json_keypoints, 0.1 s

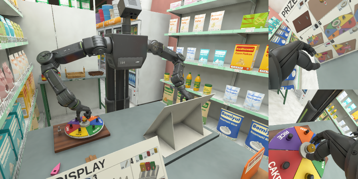R 181 -353 87, 1 0 -100, -43 90 0, 38, tips 13 14 105, 20 64 105, 5 65 105, -8 34 55, -18 33 49. L 378 320 122, 0 0 -100, -97 -26 0, 31, tips 13 -17 105, 20 -61 106, 6 -61 106, -9 -34 56, -18 -33 50. Base. Camera 970 -470 540, -81 49 -32, 50 86 3
{"right": {"points": [180.6, -352.9, 207.2, 194.0, -379.1, 87.3, 168.9, -326.9, 87.1], "thumb": [12.8, 14.0, 104.6], "index": [20.1, 64.3, 105.4], "middle": [5.3, 64.8, 105.2], "ring": [-8.3, 33.9, 55.2], "little": [-18.4, 33.2, 49.3]}, "left": {"points": [377.8, 320.0, 241.8, 353.3, 313.2, 121.7, 403.0, 326.5, 121.9], "thumb": [12.7, -17.2, 104.7], "index": [20.4, -60.9, 105.8], "middle": [5.9, -61.5, 105.7], "ring": [-8.6, -33.7, 55.6], "little": [-17.6, -33.0, 50.1]}, "base": [0.0, 0.0, 0.000]}

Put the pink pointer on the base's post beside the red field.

{"right": {"points": [181.4, -353.4, 207.2, 193.4, -376.9, 87.2, 170.9, -329.7, 87.1], "thumb": [12.8, 18.0, 104.6], "index": [20.1, 60.3, 105.4], "middle": [5.3, 61.3, 105.2], "ring": [-8.4, 33.9, 54.5], "little": [-17.4, 33.2, 50.2]}, "left": {"points": [378.1, 319.7, 241.8, 353.8, 313.0, 121.7, 403.0, 326.2, 121.8], "thumb": [13.4, -17.1, 104.5], "ring": [-8.6, -33.7, 55.5], "little": [-17.3, -33.0, 50.3]}, "base": [-0.1, 0.2, 0.000]}
